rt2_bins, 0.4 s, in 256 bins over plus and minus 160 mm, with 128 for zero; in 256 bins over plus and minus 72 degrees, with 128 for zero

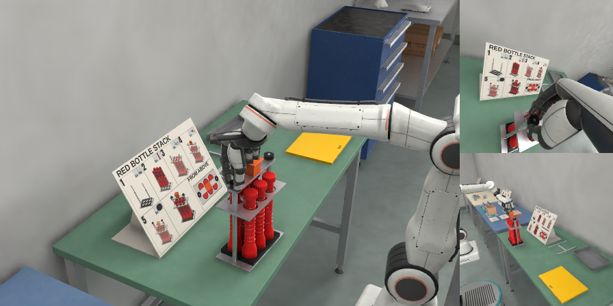R 549 19 294, 1 1 -100, 75 -66 0, 19, tips 21 45 176, 34 85 178, 8 87 177, -14 61 79, -31 60 72. Base. Camera -76 1024 1052, 47 -73 -49, -84 -54 0

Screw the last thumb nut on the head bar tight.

0 129 128 128 127 128 64 246 128 128 128 128 128 128 128 128 128 128 128 128 128 128 128 128 128 128
